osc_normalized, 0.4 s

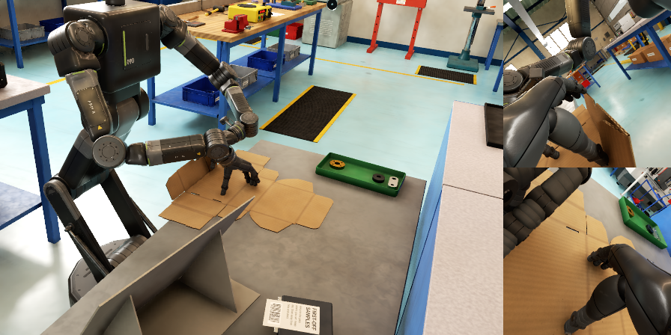R 456 -6 15, 3 3 -100, 38 92 4, 96, tips 15 -12 123, 21 105 124, 4 106 126, -13 107 122, -28 104 102. L 310 22 62, -22 -57 -79, 28 74 -61, 96, tips 14 12 123, 21 -106 124, 4 -106 125, -13 -107 121, -27 -102 104. Base. Camera 983 -1222 776, -33 83 -46, 91 40 8

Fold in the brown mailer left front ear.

[0.000, -0.002, 0.000, 0.000, 0.000, 0.000, -0.82, 0.000, 0.000, 0.000, 0.000, 0.000, 0.000, -0.003, 0.008, -0.009, 0.000, 0.000, 0.000, 0.000, 0.000, 0.000, 0.281, 0.267, 0.137, 0.002, 0.007, 0.381, -1.00, 0.013, -0.003, -0.004, 0.000, 0.000, 0.000, 0.000, 0.000, 0.000, 0.000, 0.000, 0.000, 0.000, 0.000, 0.000, 0.000, 0.000, 0.000]
